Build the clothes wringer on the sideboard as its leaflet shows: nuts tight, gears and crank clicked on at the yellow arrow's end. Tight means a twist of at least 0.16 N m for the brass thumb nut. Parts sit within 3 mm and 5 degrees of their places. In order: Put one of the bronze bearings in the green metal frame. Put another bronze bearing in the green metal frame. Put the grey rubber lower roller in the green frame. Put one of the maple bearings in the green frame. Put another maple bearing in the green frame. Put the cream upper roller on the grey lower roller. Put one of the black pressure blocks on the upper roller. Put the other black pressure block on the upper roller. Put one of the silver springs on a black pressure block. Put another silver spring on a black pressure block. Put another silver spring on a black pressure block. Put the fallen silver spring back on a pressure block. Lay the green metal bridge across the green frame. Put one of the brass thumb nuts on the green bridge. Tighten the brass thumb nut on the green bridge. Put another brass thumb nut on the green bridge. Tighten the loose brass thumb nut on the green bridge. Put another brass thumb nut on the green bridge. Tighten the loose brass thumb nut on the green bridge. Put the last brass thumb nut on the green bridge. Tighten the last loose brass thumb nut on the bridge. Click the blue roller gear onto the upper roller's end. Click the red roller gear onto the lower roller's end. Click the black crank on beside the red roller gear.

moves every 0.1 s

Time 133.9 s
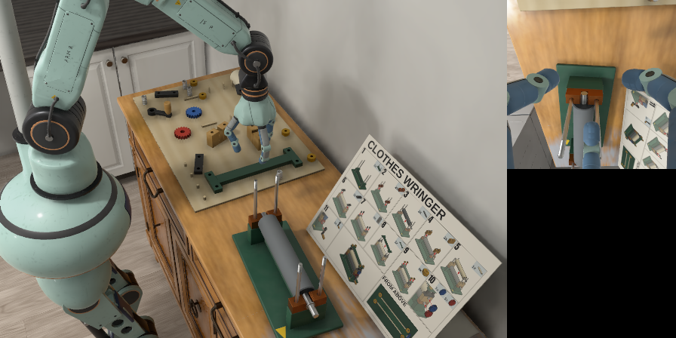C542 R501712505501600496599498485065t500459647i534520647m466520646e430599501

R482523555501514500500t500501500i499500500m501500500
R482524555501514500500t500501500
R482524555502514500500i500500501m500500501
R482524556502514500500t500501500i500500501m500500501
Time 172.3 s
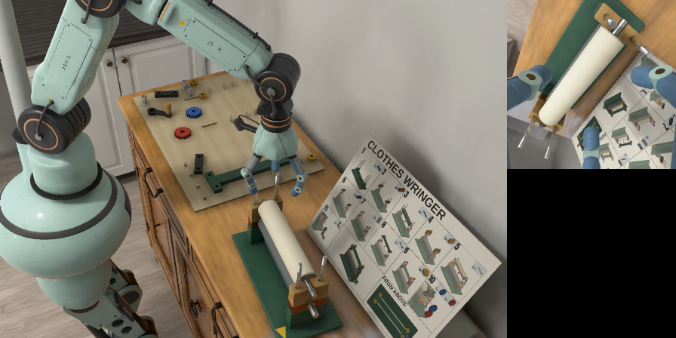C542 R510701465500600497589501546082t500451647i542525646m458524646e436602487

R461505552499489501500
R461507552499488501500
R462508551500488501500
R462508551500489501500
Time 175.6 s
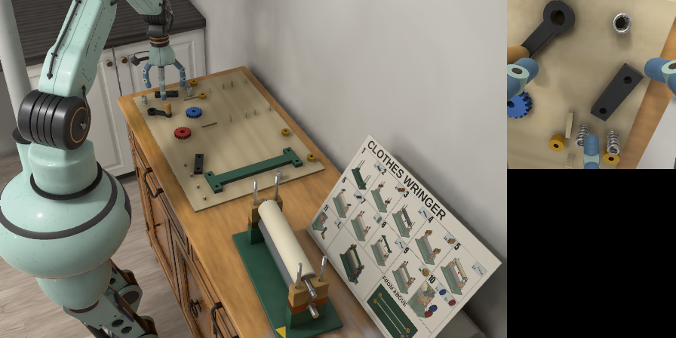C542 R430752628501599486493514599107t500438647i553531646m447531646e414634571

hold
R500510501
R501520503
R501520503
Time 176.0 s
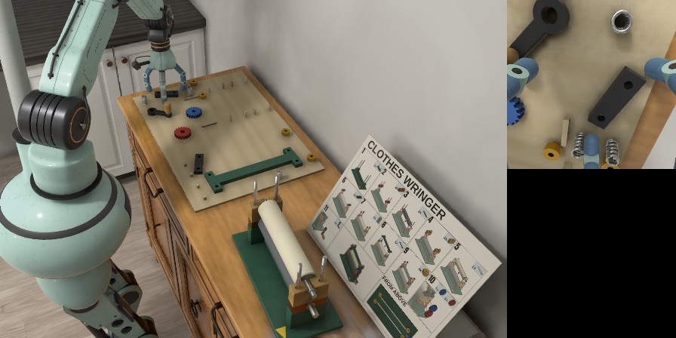C542 R430757629501599486493514599107t500438647i553531646m447531646e415637573

R500514501t500507500i494497500m505497500
R499507500t500513500i489494500m511494500
Ri489494500m511494500
R500501500i489494500m511494500
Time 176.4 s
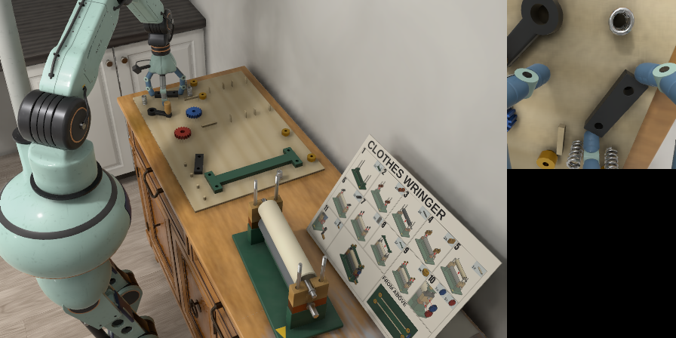C542 R430760629501599486493514599088t500450647i545526646m454526646e415640574

Ri499500500m500500501
Rt500503500i500501500m500501500
Rt500503500
Rt500505500
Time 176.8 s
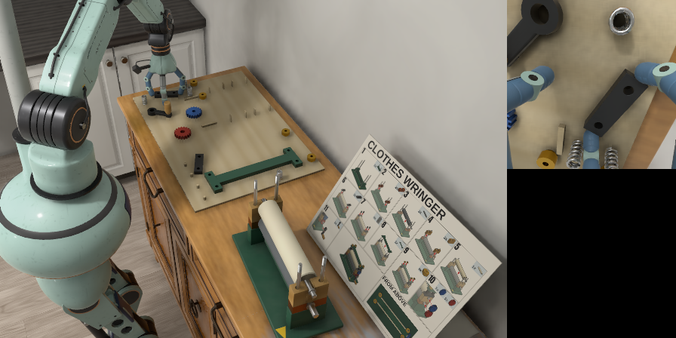C542 R430760629501599486493514599086t500453647i546526646m454526646e415640574

Rt500501499i497499500m503499500
Rt500504499i492496500m508496500
R500501500t500506499i487493499m512493499
Rt500508499i486493499m514492499
hold
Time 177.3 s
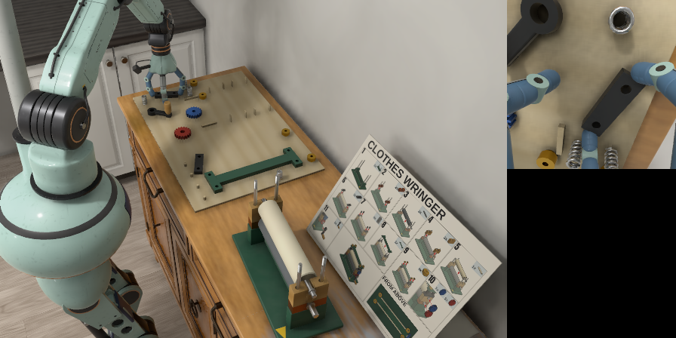C542 R430760629501599486493514599077t500460646i544522646m455523646e415640574

Rm513496499
hold
hold
R500493500
R500483500
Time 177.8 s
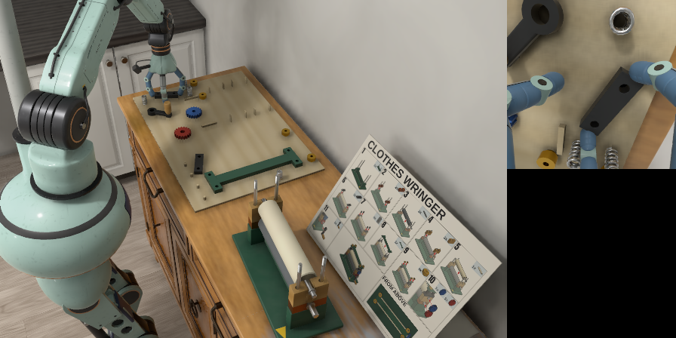C542 R430759629501599486493514599075t500463645i544521646m455521646e415639574

R501469498
R502460494
R504462483500499500500
R507469470
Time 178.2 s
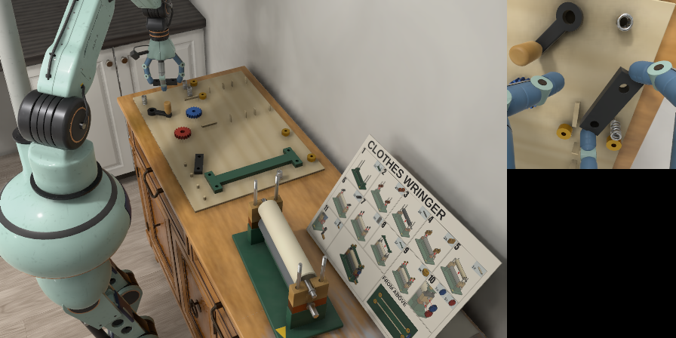C542 R431744625501599487492514599074t500463645i544521646m455521646e414628567

R513477456499499500500
R517482447499498500500
R518484444
R518484444499498500500
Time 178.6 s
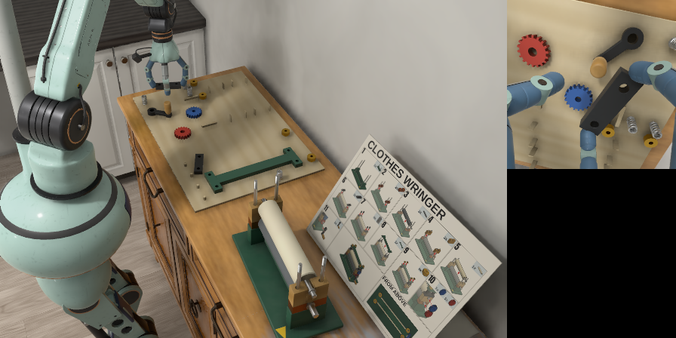C542 R437735604502599487490513599074t500463645i544521646m455521646e416614552

R518484444499498500500
R519484443499498500500
R519483442499498500500
R518483443499498500500
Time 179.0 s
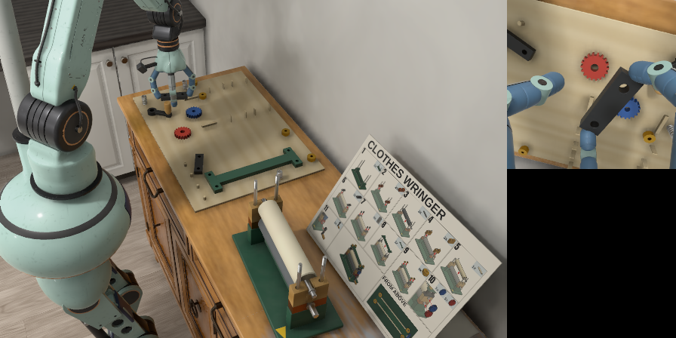C542 R445728579502599487487513598074t500463645i544521646m455521646e417603534

R519483443499498500500
R519484443499498500500
R518484442499498500500
R517483442
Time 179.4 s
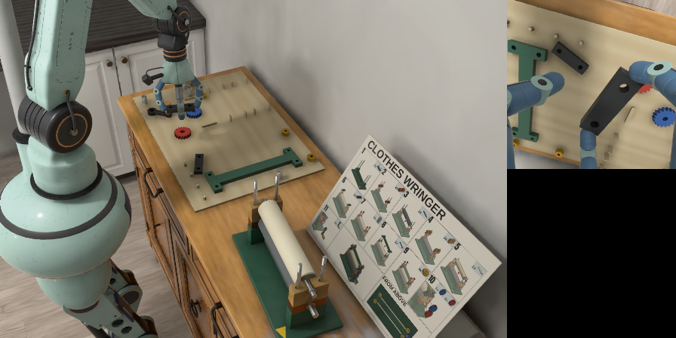C542 R453721554502599488484513598074t500463645i544521646m455521646e413596516

R518484442499498499500
R519485442
R521485444498498500500
R523486445498498500500
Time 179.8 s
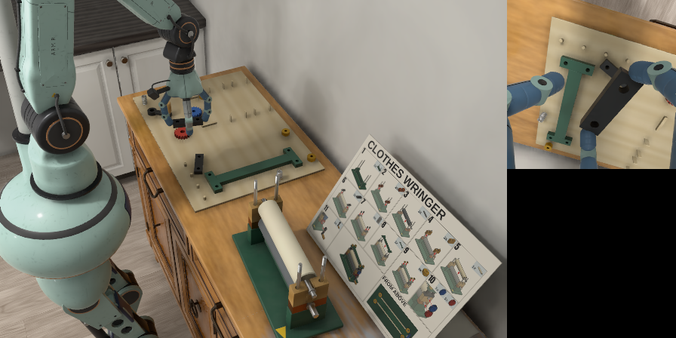C542 R460714529502599488481512597074t500463645i544521646m455521646e406592503

R525488445498498500500
R527489445498498499500
R529490447499498499500
R531490447499498499500
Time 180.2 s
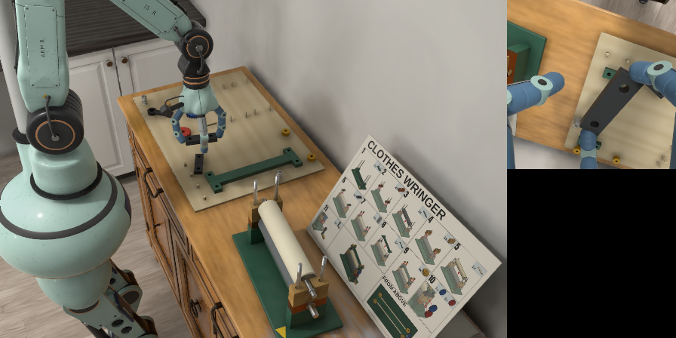C542 R472709506503599488478512597074t500463645i544521646m455521646e404592500

R533491447498498500500
R535492446498498500500
R535494448499498499500
R535495448499498499500
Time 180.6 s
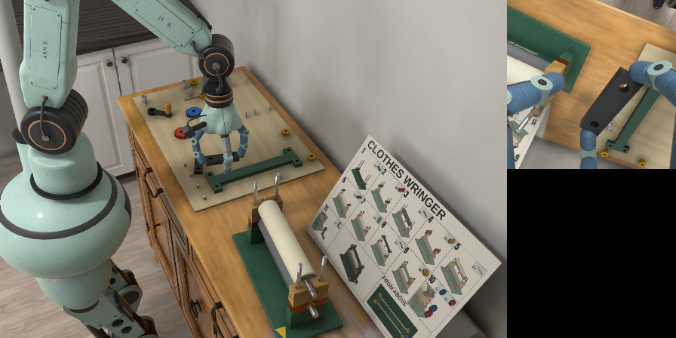C542 R486706483503599488475512596074t500463645i544521646m455521646e413593497

R534495448498498499500
R536495447498498499500
R536495448499498500500
R535494448499498500500
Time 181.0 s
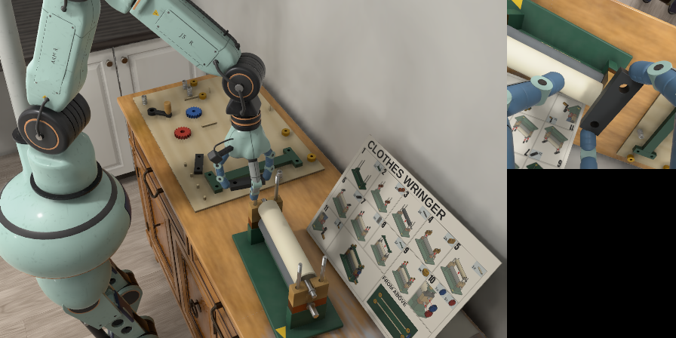C542 R500704460503599488472513595074t500463645i544521646m455521646e426598490

R536493448499498499500
R537494449499498499500
R538494448499498499500
R536495448499498499500
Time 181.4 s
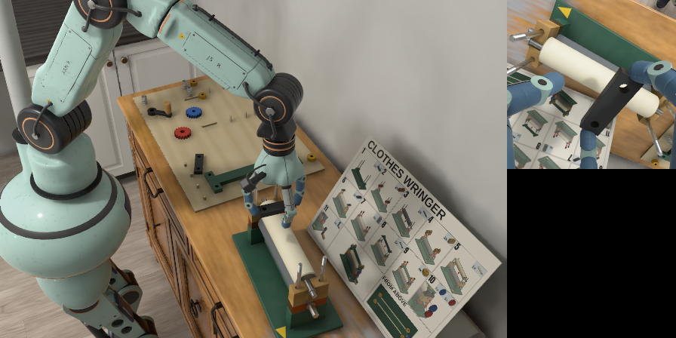C542 R516700438504599488470513594074t500463645i544521646m455521646e440606479

R535495449499498499500
R533496452499498499500
R527502461
R520508472499499500500
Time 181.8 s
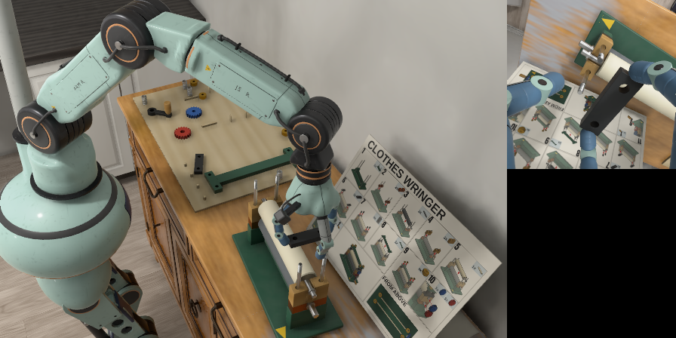C542 R529699418504599488467513594074t500463645i544521646m455521646e452619467

R511512485
R504513494
R500508498
hold
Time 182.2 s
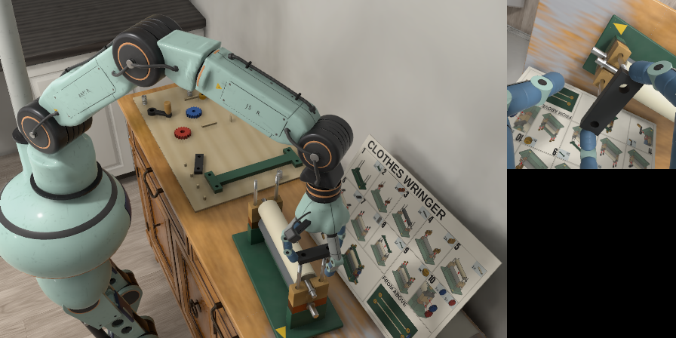C542 R532704414504599487467514593074t500463645i544521646m455521646e455624464

hold
hold
R498506499502499500500
R496513498504499501500
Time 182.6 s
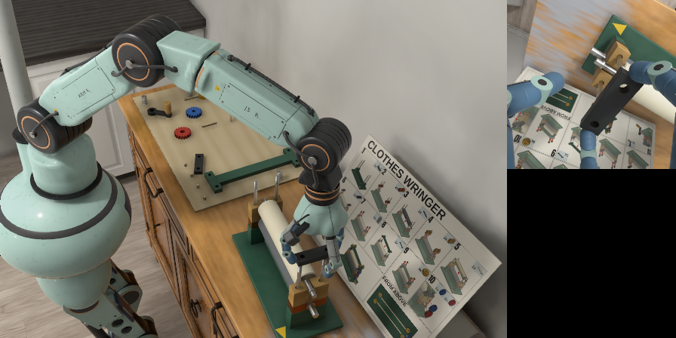C542 R531706414504599489466512593074t500463645i544521646m455521646e455624463

R497513498504500501500
R499509499
R500505500
R500502500
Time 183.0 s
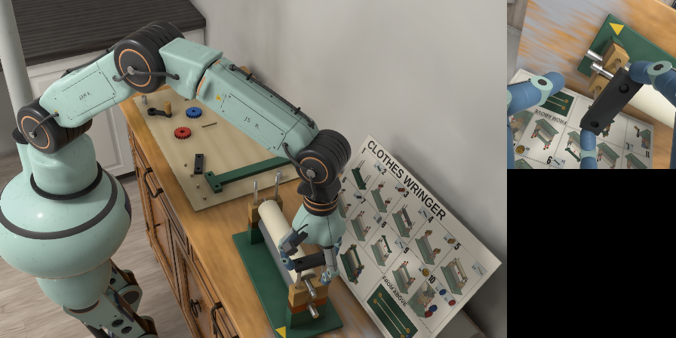C542 R530709413503600492466509594074t500463645i544521646m455521646e456625462

hold
hold
R500507500
R500515500499499501500
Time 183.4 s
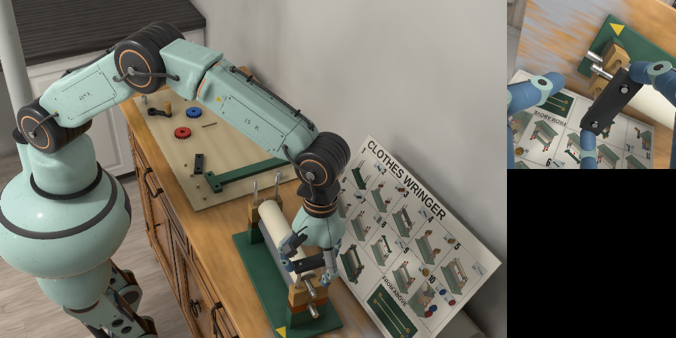C542 R530711413503600491466509594074t500463645i544521646m455521646e456626462

R500515500
R500511500
hold
hold
R500505499500500500500t500499500i488498499
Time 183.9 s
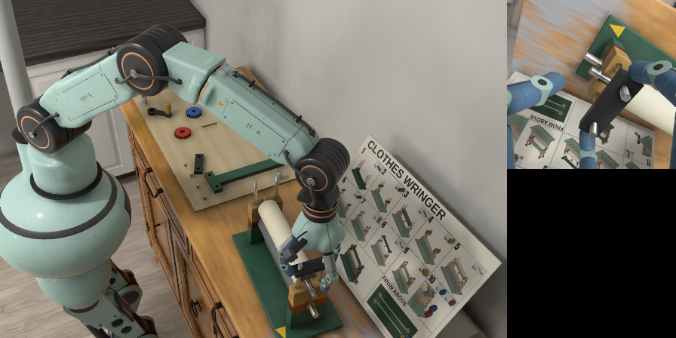C542 R530714413503600491465510593074t500463645i544520646m455520646e457627461

Ri489499499m512499499
hold
R500501500i488498499
R499499500m513498499
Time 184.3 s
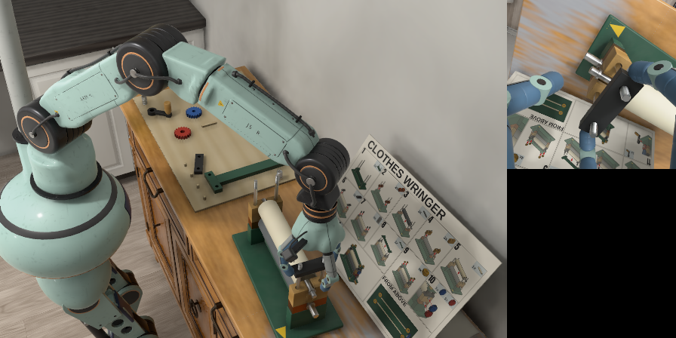C542 R530714413503600491465509593075t500462645i544520646m455520646e457627461

R500500499
R501500499t500501500
R500501499
R499502500500500499500i487498499
